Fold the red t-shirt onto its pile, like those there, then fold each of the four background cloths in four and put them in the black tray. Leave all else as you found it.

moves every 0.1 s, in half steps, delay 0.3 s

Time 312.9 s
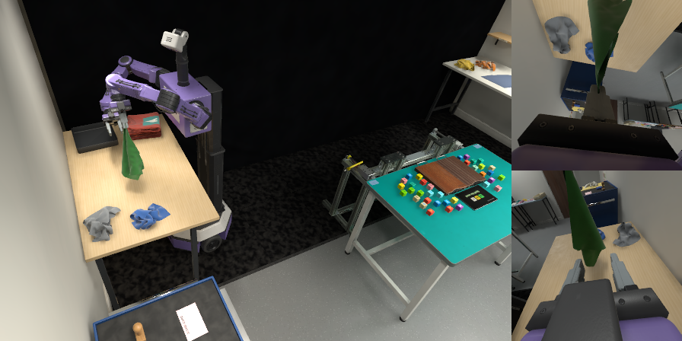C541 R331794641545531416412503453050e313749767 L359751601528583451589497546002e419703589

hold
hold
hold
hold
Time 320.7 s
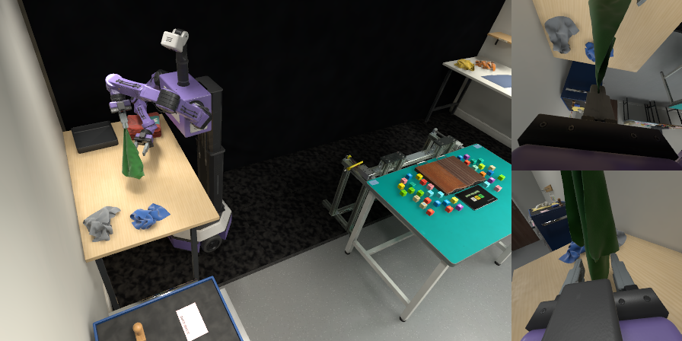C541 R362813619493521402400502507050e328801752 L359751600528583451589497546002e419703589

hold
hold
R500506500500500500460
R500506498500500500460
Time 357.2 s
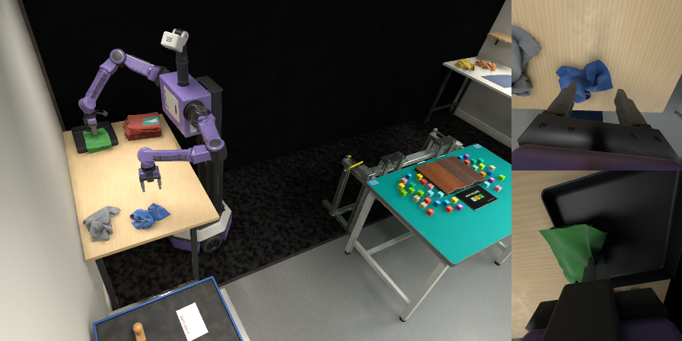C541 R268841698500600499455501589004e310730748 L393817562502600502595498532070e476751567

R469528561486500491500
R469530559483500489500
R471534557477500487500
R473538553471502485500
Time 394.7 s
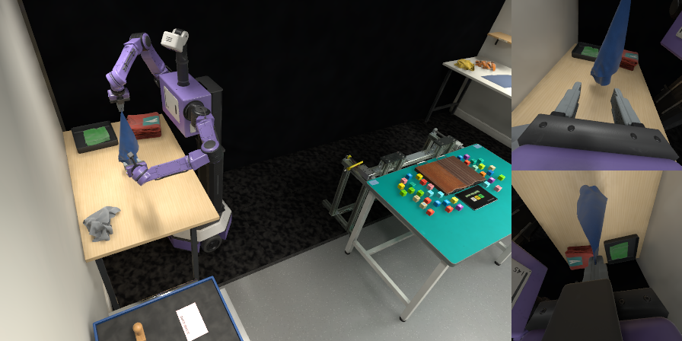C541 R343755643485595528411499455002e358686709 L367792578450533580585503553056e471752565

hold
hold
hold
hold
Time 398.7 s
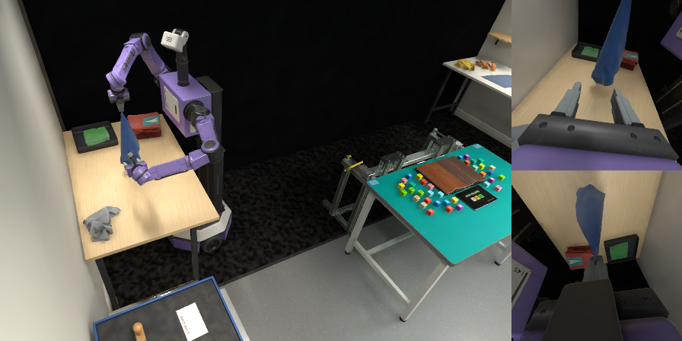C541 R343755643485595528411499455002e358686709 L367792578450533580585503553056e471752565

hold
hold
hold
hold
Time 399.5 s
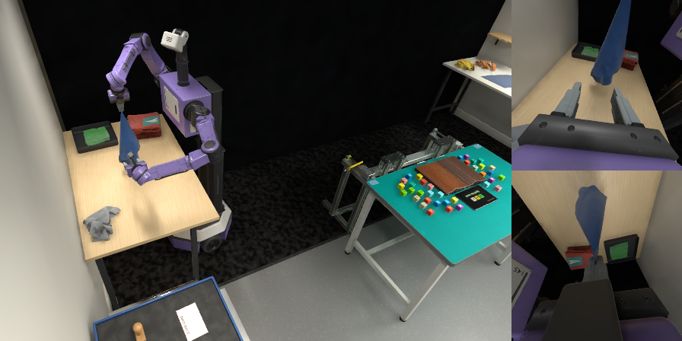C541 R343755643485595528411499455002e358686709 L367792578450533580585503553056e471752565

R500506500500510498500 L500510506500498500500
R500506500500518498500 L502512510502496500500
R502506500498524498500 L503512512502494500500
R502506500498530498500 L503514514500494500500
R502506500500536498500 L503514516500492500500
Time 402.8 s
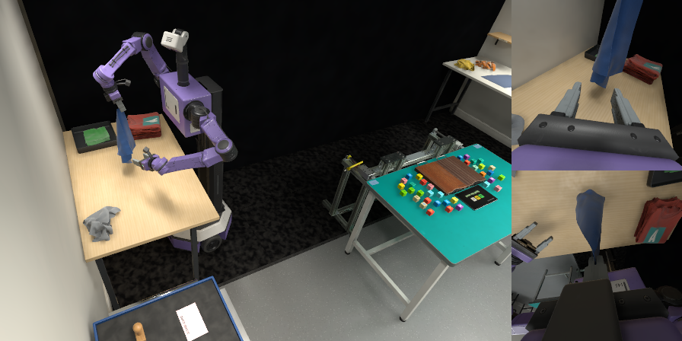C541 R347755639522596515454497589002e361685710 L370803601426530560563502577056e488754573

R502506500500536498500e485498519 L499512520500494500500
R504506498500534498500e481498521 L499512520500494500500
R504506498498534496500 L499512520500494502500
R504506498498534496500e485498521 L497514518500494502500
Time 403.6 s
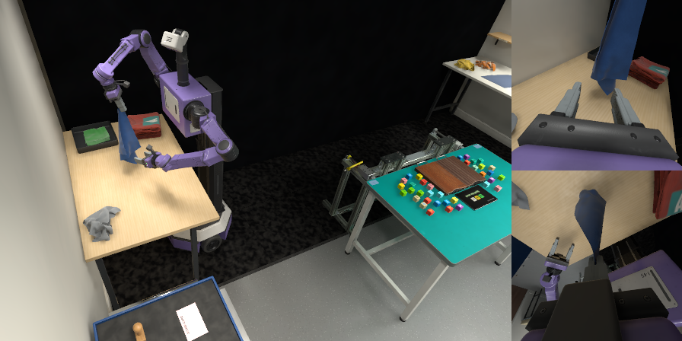C541 R347755638529596503494499600002e355684717 L369805608421530554557502582056e488755573

L500508506
R500506500
hold
hold
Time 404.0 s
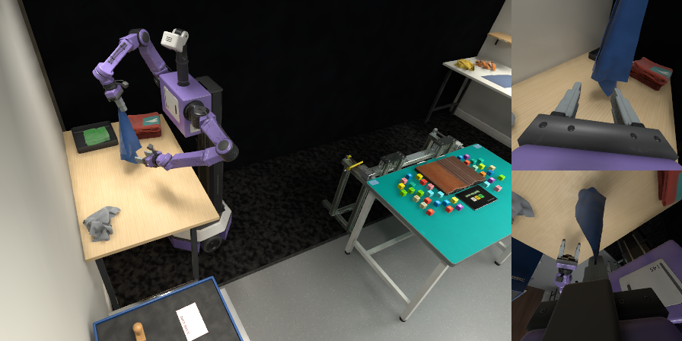C541 R347755638531595499505499600002e354684719 L369806610420530552555502583056e488755573

hold
hold
hold
hold
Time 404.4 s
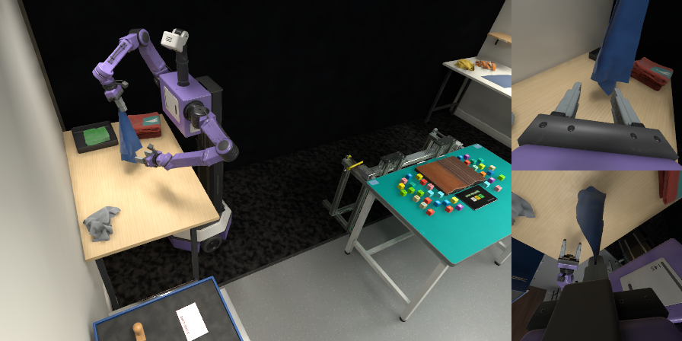C541 R347755638531595499506499600002e354684719 L369806610420530552555502583056e488755573

hold
hold
hold
hold
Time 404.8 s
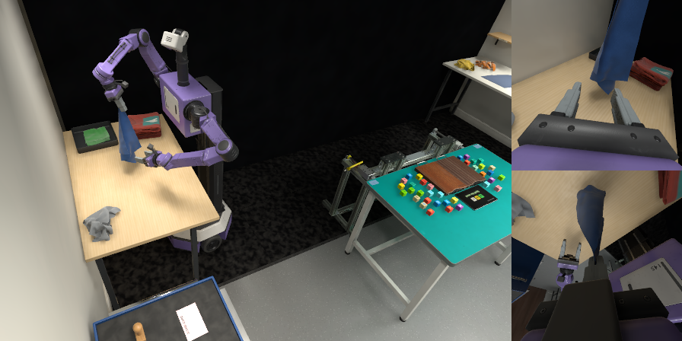C541 R347755638531595499506499600002e354684719 L369806610420530552555502584056e488755573

hold
hold
hold
hold
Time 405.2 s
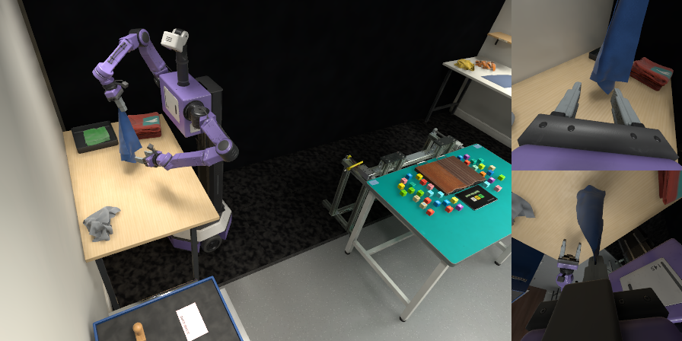C541 R347755638531595499506499600002e354684719 L369806610420530552555502584056e488755573

hold
hold
hold
hold
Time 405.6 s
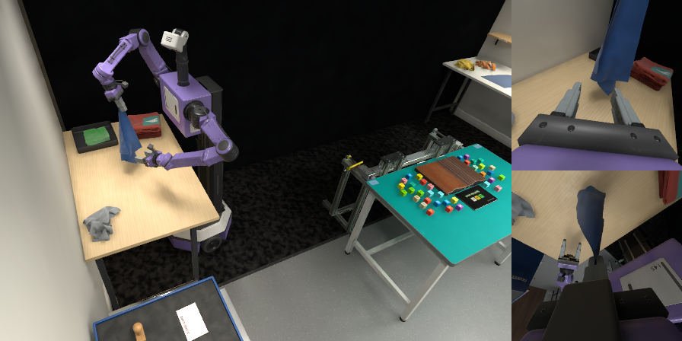C541 R347755638531595499505499600002e354684719 L369806610420530552555502583056e488755573

hold
hold
hold
hold
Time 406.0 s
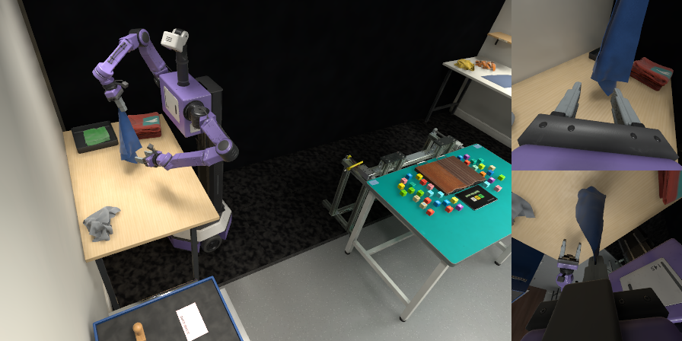C541 R347755638531595499505499600002e354684719 L369806610420530552555502583056e488755573

L486510503502506502492
L472512505502512502500
L453518510502518502500
L441522515502522502500
L433524523504520504500
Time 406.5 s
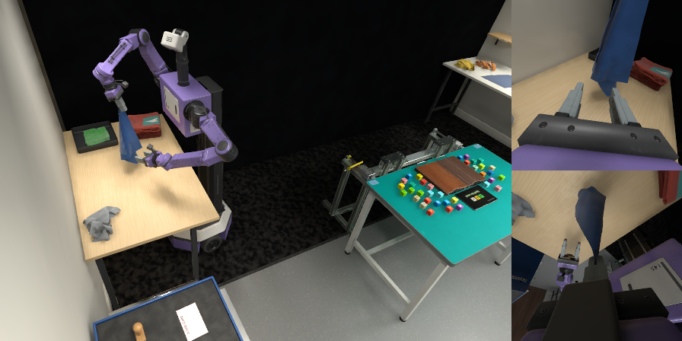C541 R347755638531595499506499600002e354684719 L368807610421529555558502582048e485755571

L433524527502516504500
L436524533502510502500e429544482
L442522535e438546491
L446526541e446546495
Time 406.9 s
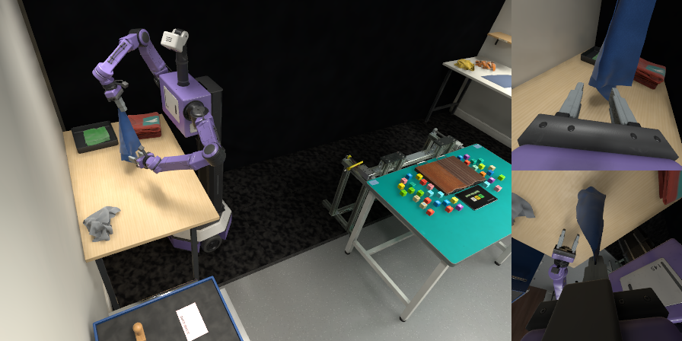C541 R347755638531595499506499600002e354684719 L356810613428527564567502574048e470759565

L450526542e450544500
L458526540e456538502
L466522532e466534504
L481514521
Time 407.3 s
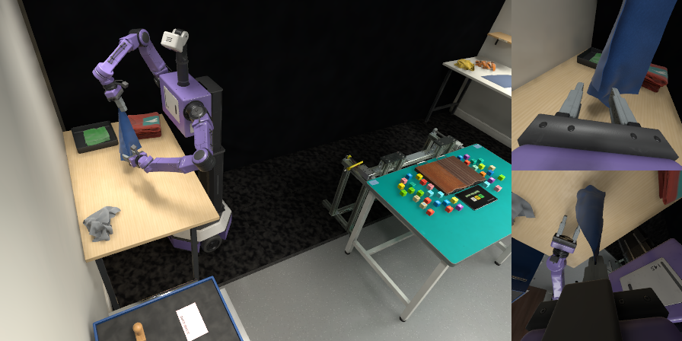C541 R347755638531595499505499600002e354685719 L346813620430526566569502572048e459767564

L492510510
hold
hold
hold
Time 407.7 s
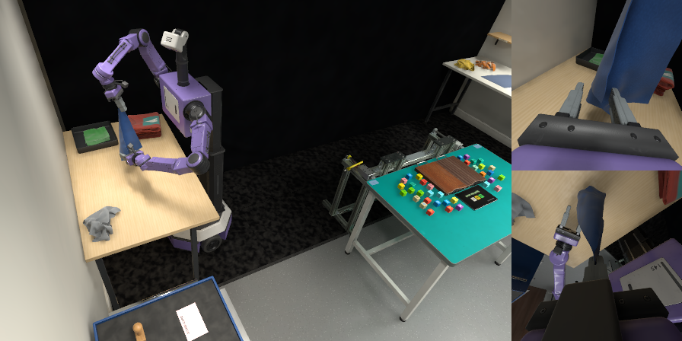C541 R347755638531595499505499600002e354685719 L342815625430526566569502573048e454771564

hold
hold
hold
hold
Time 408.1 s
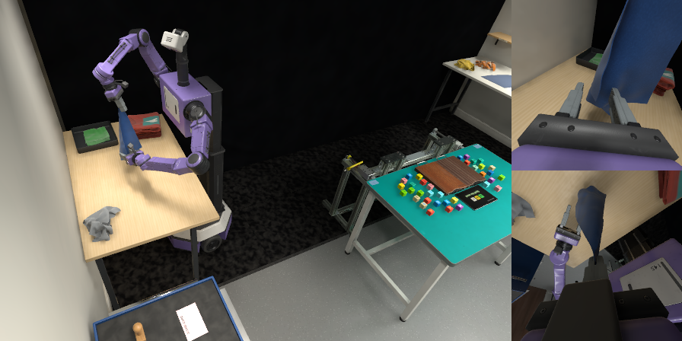C541 R347755638531595499505499600002e354685719 L342815625429526566569502573048e454771564

hold
hold
hold
hold
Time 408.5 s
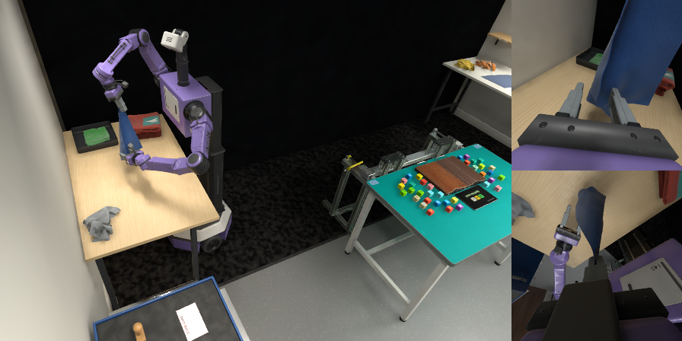C541 R347755638531595499505499600002e354685719 L342815625429526566569502573048e454771564

L500506500500500500460
L500506500500500500460
L500506500500500500464
hold
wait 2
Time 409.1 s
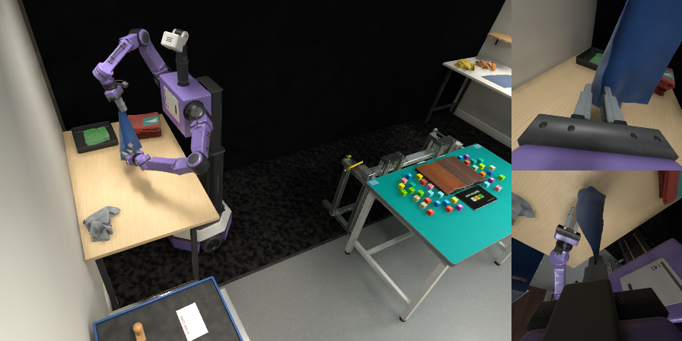C541 R347755638531595499505499600002e354685719 L342815625429526566569502573002e454771564

hold
hold
hold
R498506500500496502500 L500502496498502500500
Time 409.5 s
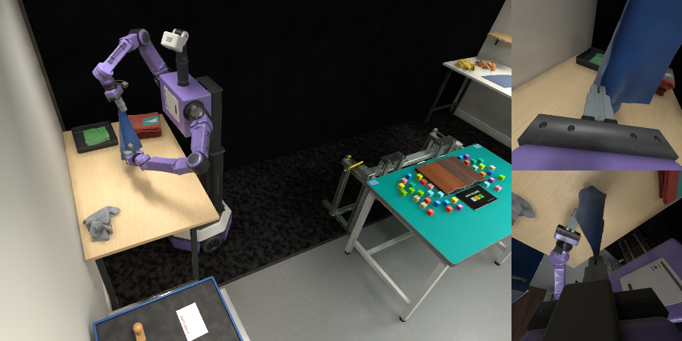C541 R347755638531595499505499600002e354685719 L342815625429526566569502573002e454771564

R494506502498490506500 L500498490498502498500
R492506502498482508500 L501496486496504496500
R488506503498476510500 L499494482494506494500e496478494
R484508503500470510500e488504495 L497490480490506492500e492472494
R480508503500466510500 L495490478491508490500e488466491
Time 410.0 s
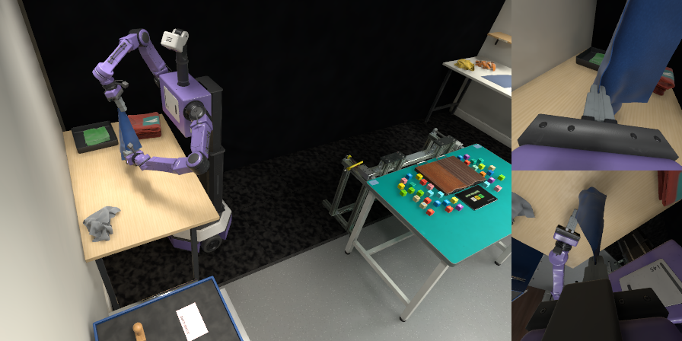C541 R346755638529596500502500600002e354684719 L342814624430527566569502572002e454770564

R476510503498464510500 L495488476489508489500
R474512505498462510500 L495488474489508489500
R474512507498462510500 L495488474489506489500
R474512507498462510500 L493488474489506487500
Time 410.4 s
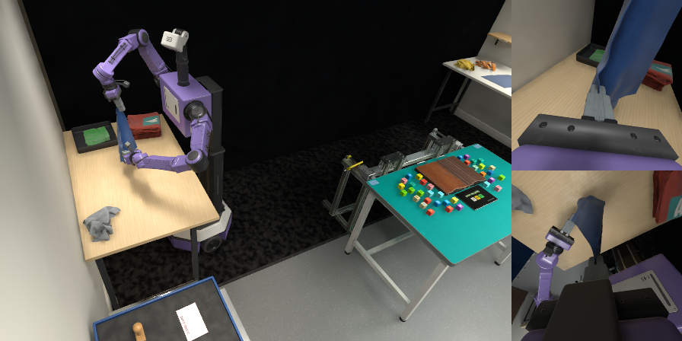C541 R344756638524597504483500599002e352685718 L341812620434534567572502569002e452764563

R474514507498462508500 L493488476489508487500
R472514505498460508500 L491486476487508487500
R472516505498460506500 L491486478487506487500
R472514507498460506500 L491486478487506487500
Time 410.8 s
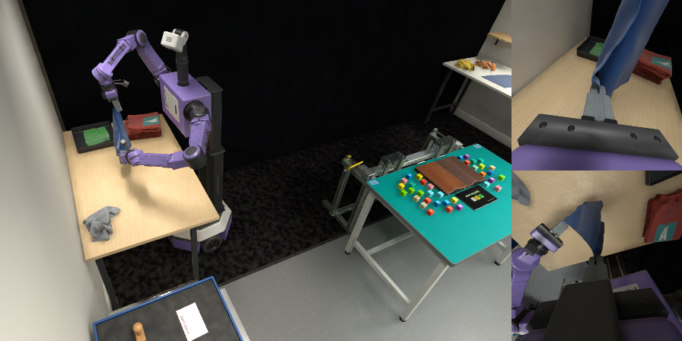C541 R339757640517598507461500592002e349686718 L340808616440543567575502566002e450758562

R472516507498460504500 L493486478487506487500
R472516507498460504500 L493488478487506487500
R470516507498460504500 L493486480485506487500
R470516508496462504500 L491486480485506489500
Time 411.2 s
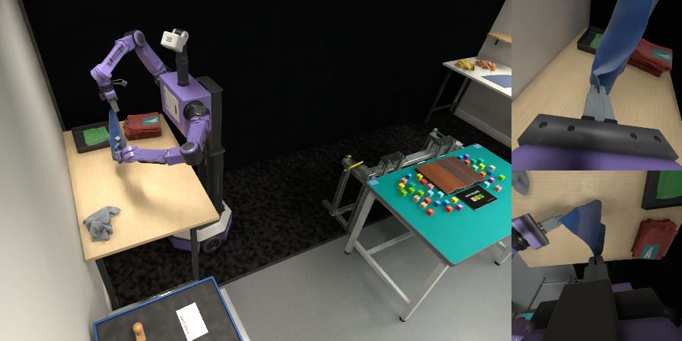C541 R335758641511599509440500580002e346688718 L339805611446553566578501563002e447752561

R470516508496462502500e467514514 L491484480485506487500
R470518508496460502500e465518516 L489482481485506487500
R468518508496460502500 L489482481485504487500
R466520506496460500500 L487482481485504487500
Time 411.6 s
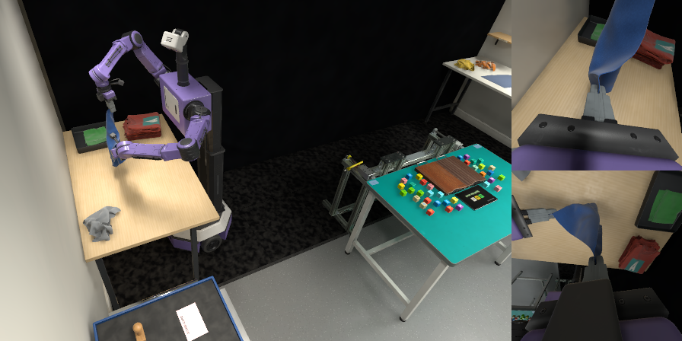C541 R330760643507599509423500563002e342690720 L337801608452562562580501560002e443747562

R466522506494460500500 L489482481485504487500
R464524506494460500500 L489480481483506487500
R462528508494460500500 L487480481483506487500
R462530508492460500500 L487480481483506487500
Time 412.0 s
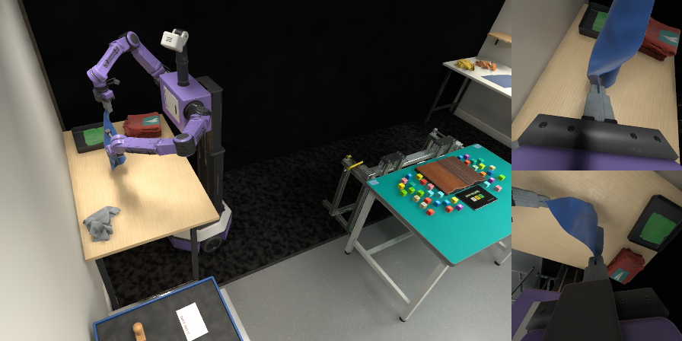C541 R324763645505600508410501543002e336693722 L335796604459571557582501558002e438741563

R459532510492460500500 L485482481481506487500
R459534510492460500500 L485482483481508489500
R457536510490460500500 L485480483481508489500
R457536510490460500500e459540528 L485480483481508487500
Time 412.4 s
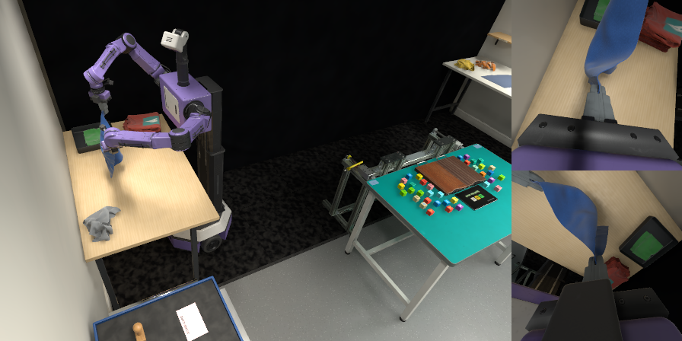C541 R318766646504600505402503519002e330697726 L333792601467580551584500555002e432735565

R455538512490460500500 L485478483481508487500
R455540512488460499500 L485478483479508487500
R453542512488460499500 L483478483479508487500
R455542512486460499500 L481478485479508487500
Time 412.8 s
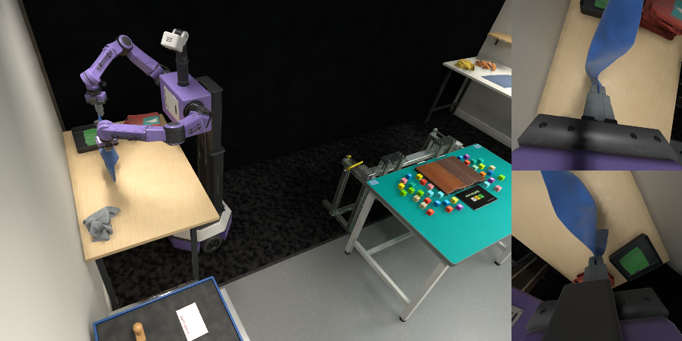C541 R310772649503600500400503495002e323704730 L330787598475587542586500551002e426729568

R457540512488464499500 L483480485481506487500
R461538510488468499500 L485482487483506489500
R470532507490474500500 L489486489486504491500
R478524505492480502500 L490492492488504493500
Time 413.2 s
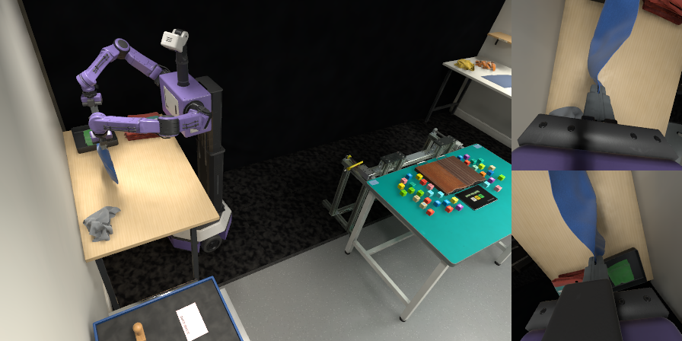C541 R302778651505600493405503470002e317711736 L326782595484593532588500547002e418724574

R488516503 L494498496
L498502498
R500508500498498500500
hold
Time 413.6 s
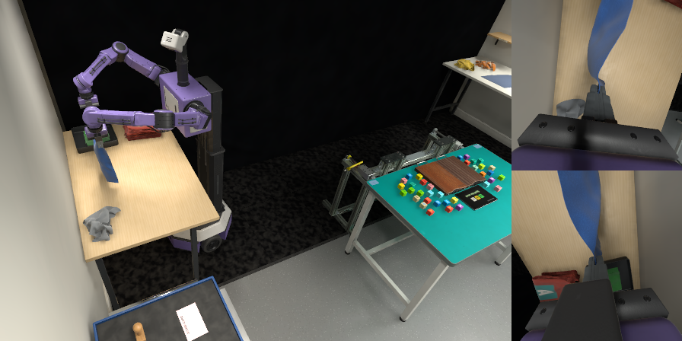C541 R297782653506599489410501456002e314716739 L324778594490597524590499545002e414721578

hold
hold
hold
hold
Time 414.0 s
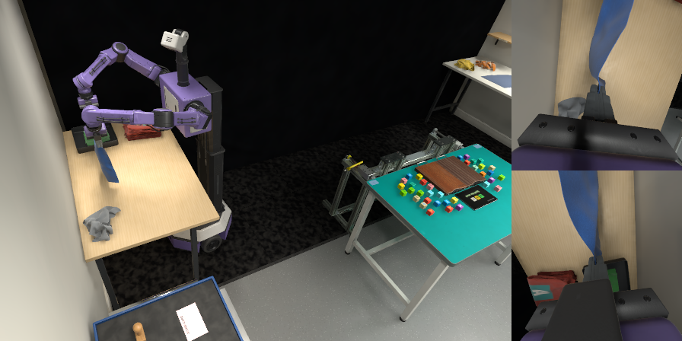C541 R296783653506599488411500455002e314716739 L324778593490597523590499544002e414721578

hold
hold
hold
hold
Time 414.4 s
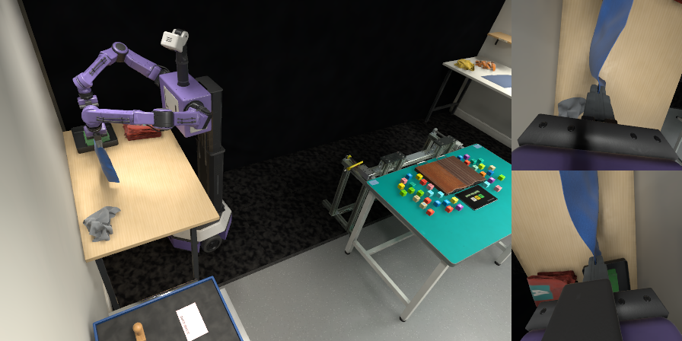C541 R296783653506599488411500455002e314716739 L324778593490597523590499544002e414721578

hold
hold
hold
hold
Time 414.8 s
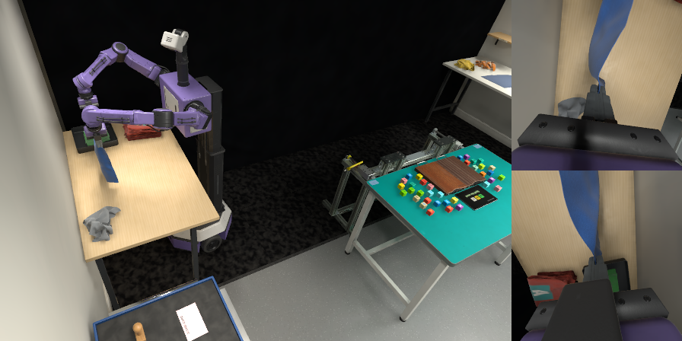C541 R296783653506599488411500455002e314716739 L324778593490597523590499544002e414721578

hold
hold
hold
hold
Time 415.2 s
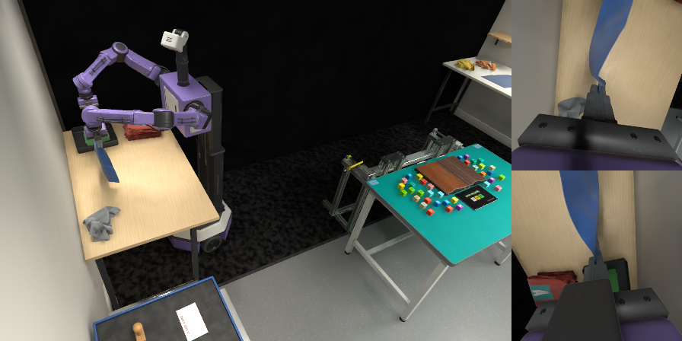C541 R296783653506599488411500455002e314716739 L324778593490597523590499544002e414721578

hold
hold
hold
hold
R508510504500500498500 L510512502
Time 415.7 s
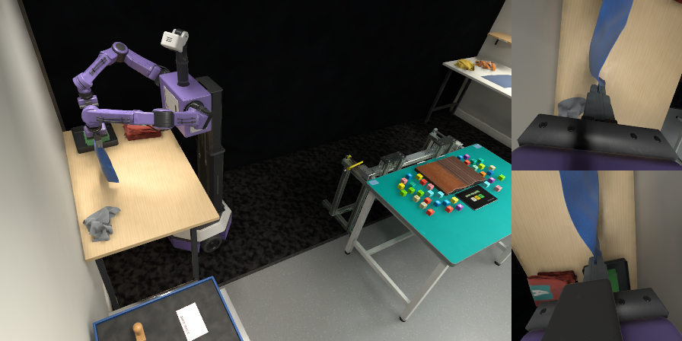C541 R296783653506599488411500455002e314716739 L324778593490597523590499544002e414721578

R517516511 L522518505
R529524519502500498500 L536526508502500498500
R537528526502500498500e497508526 L545532512
R546536532504500496500 L555540517502500494500
R554542537504500494500 L561546521502502494500
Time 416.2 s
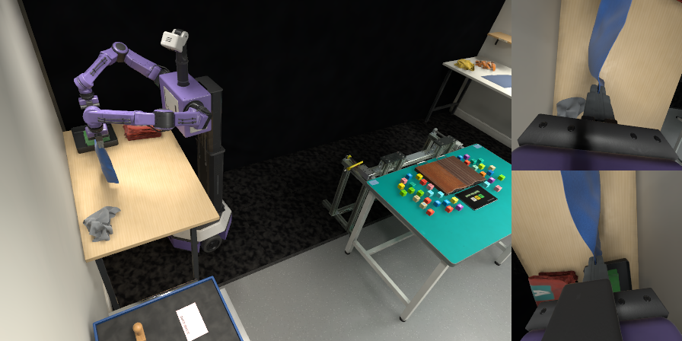C541 R299784654507599488411501455002e314716741 L327780594490597524590499544002e416721576

R558546541504498492500 L565546525504502492500
R560544541504498490500 L567544529504500492500
R562540537504500490500 L569540531506500490500
R564538537506500490500 L570540534506500490500
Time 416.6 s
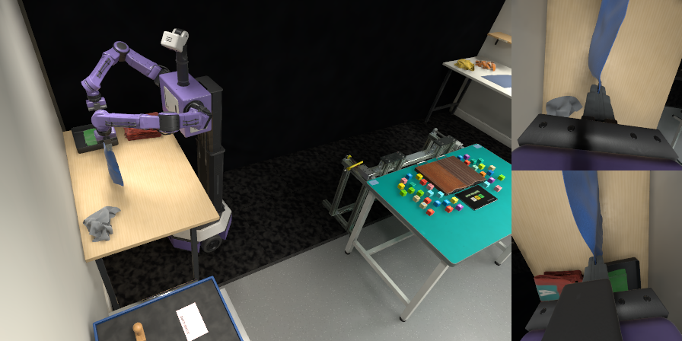C541 R308790660510599490411504455002e314718747 L337786597493597525590495544002e423722572

R564536537507500488500e499512524 L568538535507500488500
R562538537507500488500e499514522 L566538535507500488500
R562540535507500486500e497516518 L562538535507502486500e522502493
R562542535507500486500e497514514 L560540533507502486500
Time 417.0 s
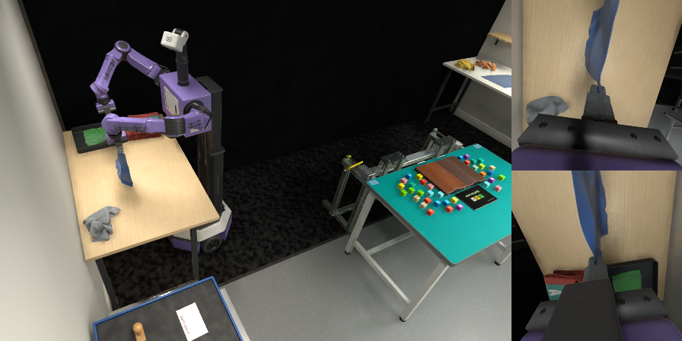C541 R319796667515599493411511455002e315719751 L349792603498596528589489544002e430724569

R560546533507500486500e495516512 L558544533507500486500
R558550533507500488500 L558550533507500486500
R557556531507498488500 L559556531507500488500
R555556531507498486500 L557560529507500488500
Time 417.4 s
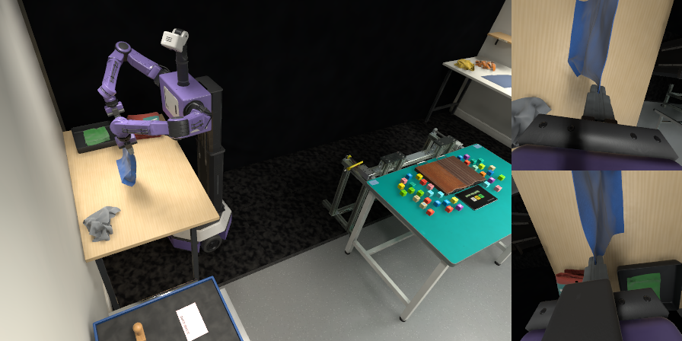C541 R330802673523597496412519456002e314721754 L360799609505595532588481543002e434725568

R555558529507500486500 L555562529509500486500
R553560529509500486500 L553562529509500486500
R549564524509500486500 L549562528509500484500
R545566522509500484500e483534483 L547562526507500484500
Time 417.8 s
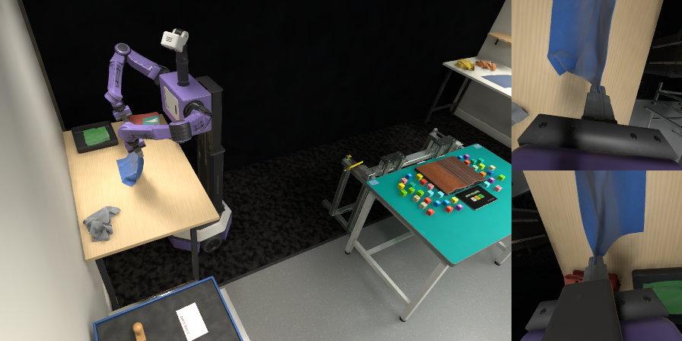C541 R340811679530595500414527456002e313725754 L370808614512593535586473542002e436729566

R539562520507500486500 L543560524507500486500
R533556518507500486500 L537556520507500488500
R527548517504500490500 L529548515506500490500
R521538513504500492500 L521538511506500492500
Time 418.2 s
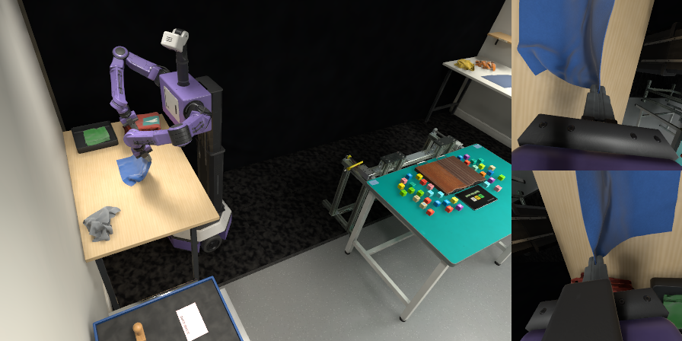C541 R349821683538592505417537458002e310729751 L378818619521590539583463541002e434733565

R514524509 L512526505504500494500
hold
R502508500500500498500 L502508500
hold
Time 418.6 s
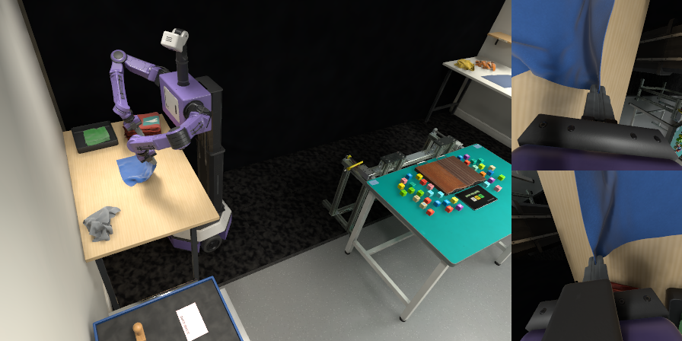C541 R353827685543590508419542459002e309733749 L382825621525587543581457539002e433737564

R500506500
hold
L500506500
hold
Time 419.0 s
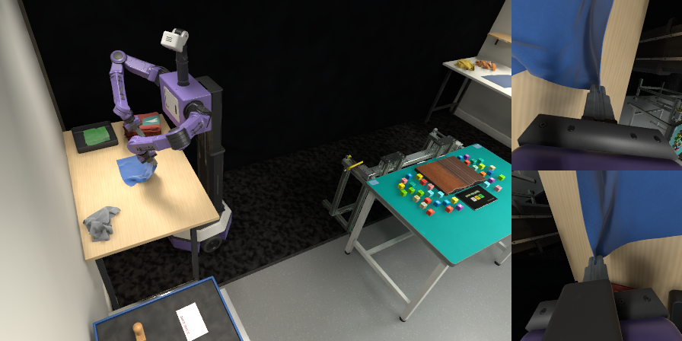C541 R353827685544590508419543459002e309733749 L382825621525587543581457539002e433737564

R496506498 L496508498
R488508491 L488508491500500498500
R481512485502500496500 L479510483
R471516479 L469514474502500496500
R463522474504500494500 L461518470504500494500
R456526468504500492500 L456522468504500492500
R454530466504500490500 L454528468504500490500
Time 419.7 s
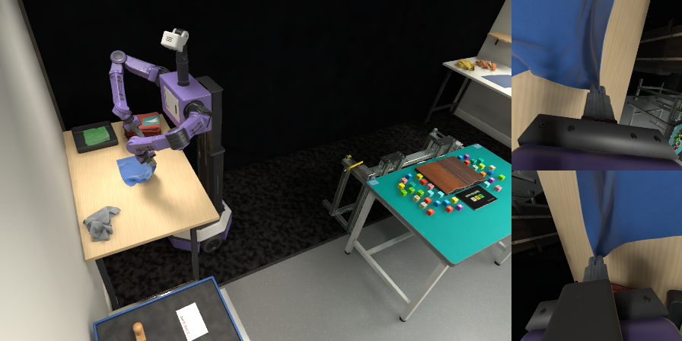C541 R351828684545589508420544459002e308734747 L380825619526586543581456539002e430737565

R454536466504502490500e490536463 L454534468504500490500
R454542468504502490500e492538460 L454540468506500490500
R455548470507500488500e492544454 L456546468507500488500
R455550472507500488500 L456550468507500488500
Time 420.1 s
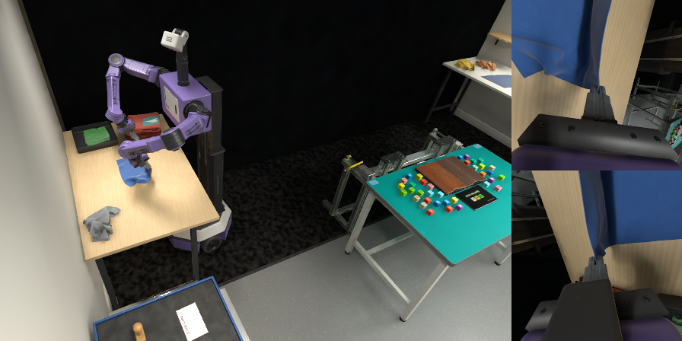C541 R343831678549587511422549461002e306737740 L372829613531584545578451538002e422741567

R457550470507500488500 L456550468506500490500
R457550472504500490500 L455550470504500490500
R457550472504500492500 L457550472504500492500
R455550474504500492500 L457550474502500492500
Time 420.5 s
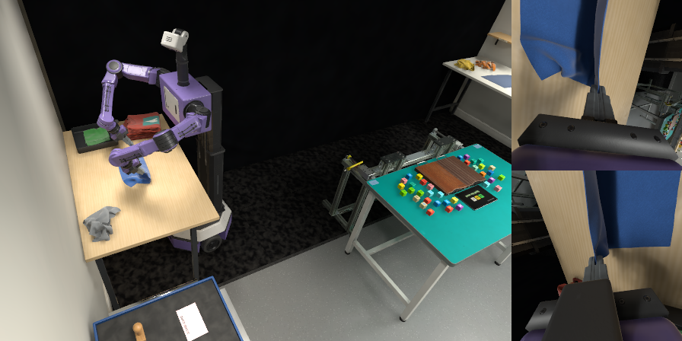C541 R335838673555582514426556463002e305745732 L364836608537579549574444536002e412747571

R455550474504502492500 L457550474502500492500
R455548476 L459548474502500492500
R459544478502500496500 L463546478502500494500
R467538482502500496500 L471540481502500496500
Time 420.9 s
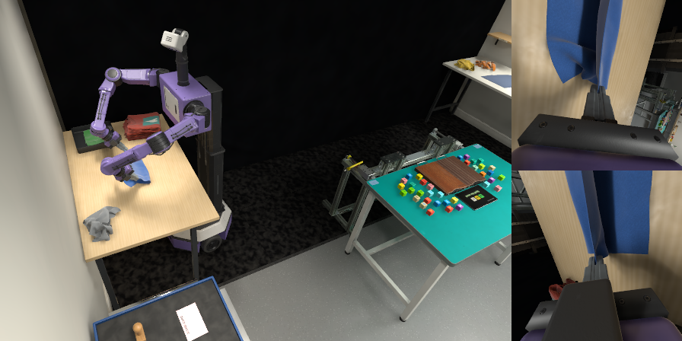C541 R328846668560578517429561465002e306753723 L356844603541576551571439534002e403756578

R475530487 L475532485
R484522491 L483524489
hold
R498508500500500500500
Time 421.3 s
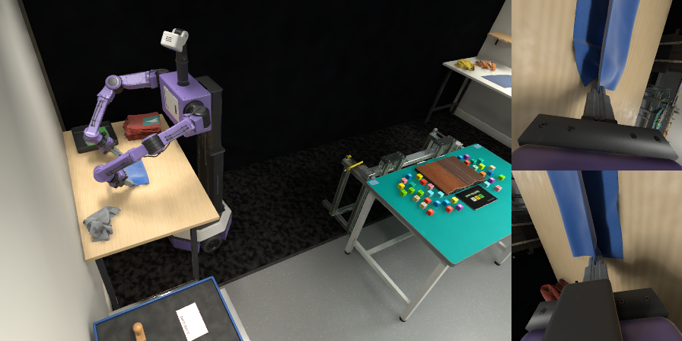C541 R321852665563576518431564466002e308760716 L350850599544573552569435533002e395765586

hold
hold
hold
R496506500 L496506498
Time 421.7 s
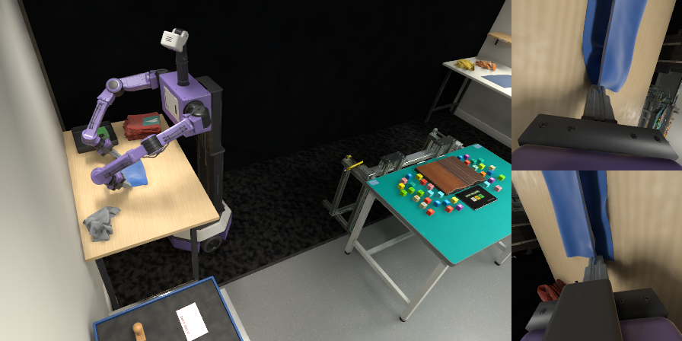C541 R319854664563576518431564466002e309761715 L348852598544573552569436533002e394767588

R492506498 L494506498
R488506497500500502500 L490506498
R488506499 L490504498500500502500
L492504498
hold
